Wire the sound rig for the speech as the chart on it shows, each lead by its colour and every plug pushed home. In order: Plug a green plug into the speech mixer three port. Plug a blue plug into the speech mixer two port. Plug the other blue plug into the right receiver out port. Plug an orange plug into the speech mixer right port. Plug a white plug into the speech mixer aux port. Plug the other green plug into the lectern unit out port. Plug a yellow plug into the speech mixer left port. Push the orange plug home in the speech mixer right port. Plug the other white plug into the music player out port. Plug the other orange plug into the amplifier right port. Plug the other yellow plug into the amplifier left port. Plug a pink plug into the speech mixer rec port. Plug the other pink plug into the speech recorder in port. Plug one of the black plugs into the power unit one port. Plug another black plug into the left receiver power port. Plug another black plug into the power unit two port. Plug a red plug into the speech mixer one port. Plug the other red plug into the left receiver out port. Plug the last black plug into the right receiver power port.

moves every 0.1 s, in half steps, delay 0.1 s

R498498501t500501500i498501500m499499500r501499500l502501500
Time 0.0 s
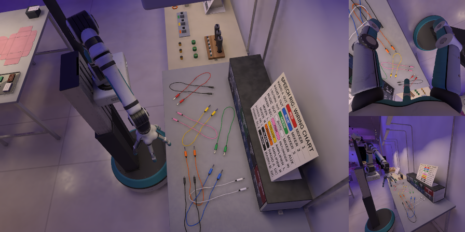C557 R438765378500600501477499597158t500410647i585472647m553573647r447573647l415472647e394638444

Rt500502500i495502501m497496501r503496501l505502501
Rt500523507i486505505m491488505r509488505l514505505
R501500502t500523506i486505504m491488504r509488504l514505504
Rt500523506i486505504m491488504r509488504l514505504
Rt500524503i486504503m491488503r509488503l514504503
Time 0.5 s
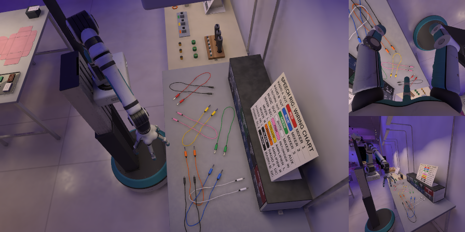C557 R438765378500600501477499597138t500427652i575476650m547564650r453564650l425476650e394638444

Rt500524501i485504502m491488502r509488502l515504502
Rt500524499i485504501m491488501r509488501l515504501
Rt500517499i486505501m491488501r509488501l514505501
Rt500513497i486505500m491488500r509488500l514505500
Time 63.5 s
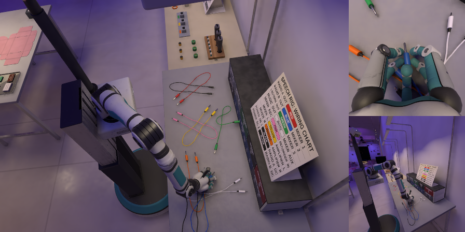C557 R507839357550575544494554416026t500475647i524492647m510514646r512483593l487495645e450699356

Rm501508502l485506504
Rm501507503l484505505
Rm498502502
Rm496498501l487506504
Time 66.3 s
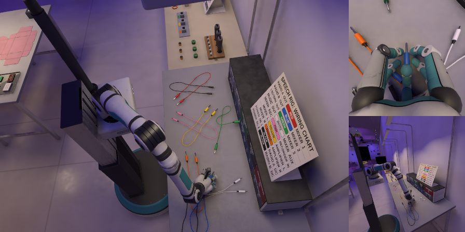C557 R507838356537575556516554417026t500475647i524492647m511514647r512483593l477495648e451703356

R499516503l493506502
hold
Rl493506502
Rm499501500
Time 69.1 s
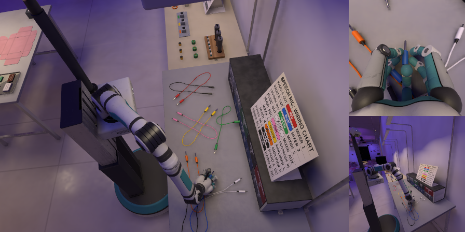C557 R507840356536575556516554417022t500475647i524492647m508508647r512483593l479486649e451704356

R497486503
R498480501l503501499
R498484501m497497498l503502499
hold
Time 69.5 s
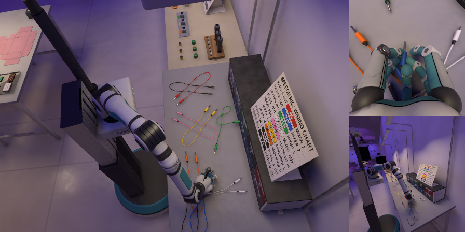C557 R507837356536575556516554417017t500475647i524492647m504503643r512483593l481489648e450701356

Rm496496497
hold
R499498503l504502499
R506500510
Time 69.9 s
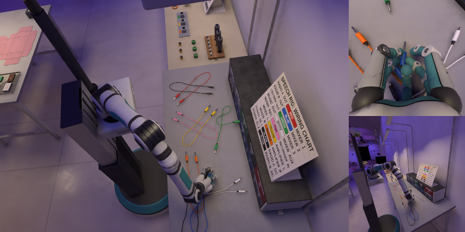C557 R507837356536575556516554417017t500475647i524492647m503501643r512483593l480488649e450701356

R513502521
R518502527
R521502528
R518506523
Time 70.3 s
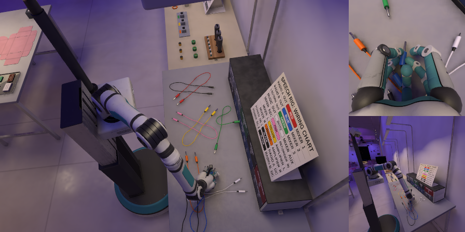C557 R511837360536575556516554417016t500475647i524492647m503501642r512483593l480488650e452702358

R511510517
R504510509
R500506504
R499504503m496497497l503503499
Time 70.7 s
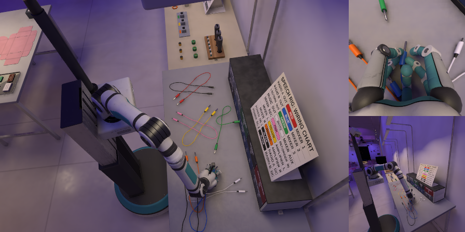C557 R513840363536575556516554417017t500475647i524492647m503501642r512483593l481487649e455704360

Rm496496497l501504500
Rl500504500
Rm497496497l499504501
hold
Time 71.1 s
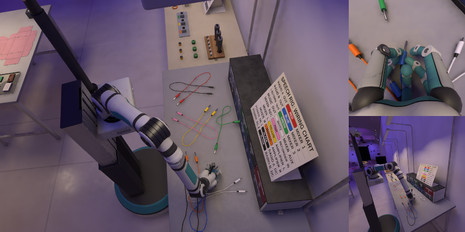C557 R513840363536575556516554417017t500475647i524492647m503500642r512483593l482486649e455704360

Rl499503501
Rm503505501l499510498
Rl498510498
Rm503505501l497510498
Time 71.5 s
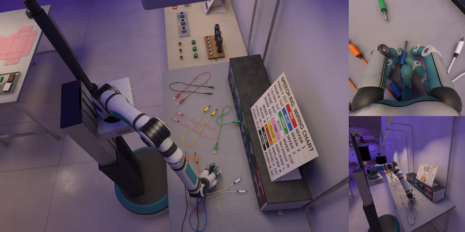C557 R513840363536575556516554417019t500475647i524492647m506503643r512483593l482488648e455704360

Rm503506501l498510498
Rm503506500l500510497
Rl501511497
Rm505506501l501510499
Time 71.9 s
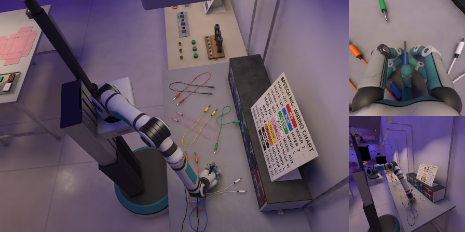C557 R513840363536575556516554417023t500475647i524492647m509509643r512483593l484494644e455704360

Rm507509504l500510500
Rm509509505l500509500
Rm503503503l498507501
Rm499499501l495502503
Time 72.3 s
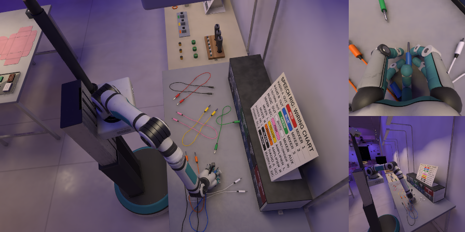C557 R513840363536575556516554417029t500475647i524492647m516515647r512483593l488500643e455704360

Rm495496500l492497505
Rm493497500l488492506
Rm489500499l494498500
Rm489501499l494500500
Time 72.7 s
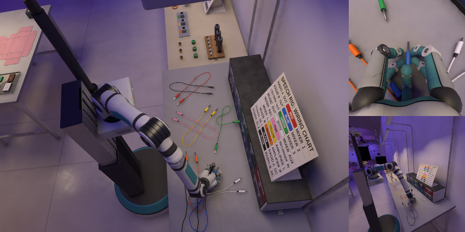C557 R514840363537575556516554417025t500475647i524492647m511511647r512483593l485495645e455704360

Rm491505499l492505500
Rm494509499l491507499
Rm496510500l491507499
Rm498509500l491507499
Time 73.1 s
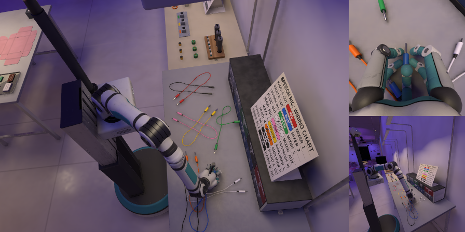C557 R514840363537574556516554417023t500475647i524492647m506512645r512483593l481497643e455704360

hold
hold
hold
hold
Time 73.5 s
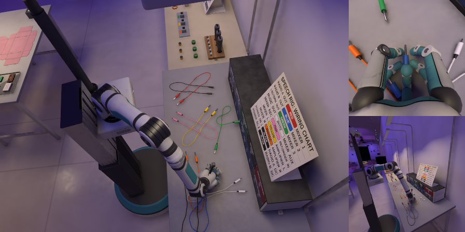C557 R514840363537574556516554417024t500475647i524492647m506514644r512483593l479499641e455704360

R497502497
R498504494
R498506494
R498506496
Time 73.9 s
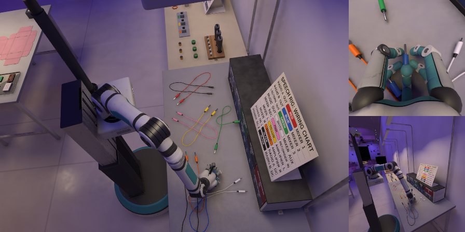C557 R514840363537574556516554417024t500475647i524492647m506514643r512483593l479498641e455704360

R498506496
hold
hold
hold
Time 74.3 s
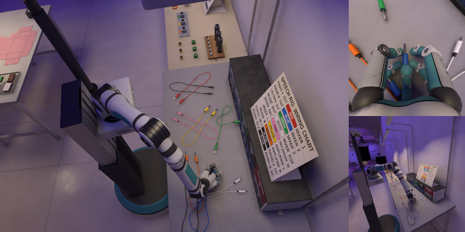C557 R514840362536574556516554418024t500475647i524492647m505514643r512483593l479498641e455705360

R497498499
R497488497
R491486495m507499503l500496501
R487490495m509496502l503491501
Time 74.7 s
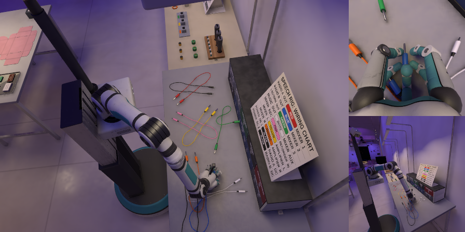C557 R514838362536575556516554417027t500475647i524492647m505519645r512483593l475502642e454703360

R488500498m506496502l505492502
R494510500l507498500
R498512501m499500500l506501500
R498510501l505501500
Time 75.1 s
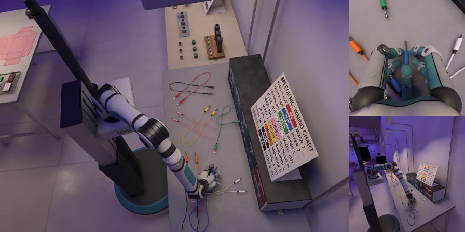C557 R512839361536575556516554417027t500475647i524492647m512514647r512483593l481494643e454703359

Rm498502500l503501501
Rm496505501l501500502
Rm494509502l502502501
Rm495510502l501502501
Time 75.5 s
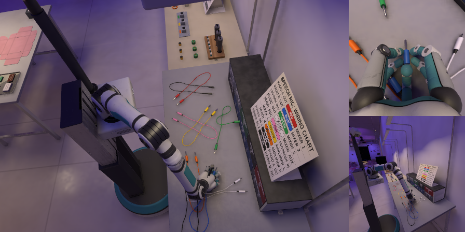C557 R512840361537575556516554417026t500475647i524492647m512512646r512483593l485495644e454705359

Rm496511503l500503502
Rm496512503l497502502
Rl494501503
Rm494509502l493500503
Rm490494496l511504493
